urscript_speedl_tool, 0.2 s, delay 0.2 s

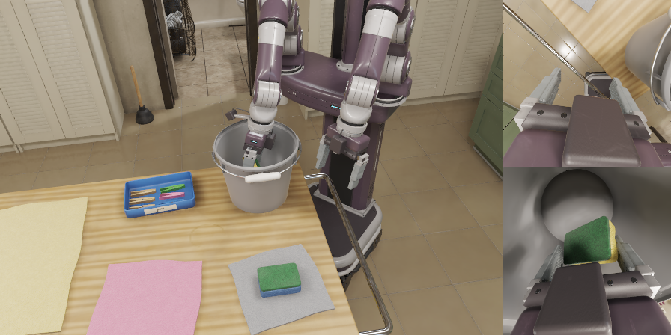R -39 759 934, -22 97 -9, -26 -15 -95, 94. L 180 704 824, -19 98 -10, -68 -5 73, 94. Camera 1658, -3 63 77, 100 5 0

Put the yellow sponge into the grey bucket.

speedl(in_tool([-0.026, 0.004, -0.071, 0.00, 0.03, 0.41]), a=5) # right
rq_move(0) # right
speedl(in_tool([0.196, -0.077, 0.122, -0.11, 0.42, 0.33]), a=5) # left
rq_move(0) # left
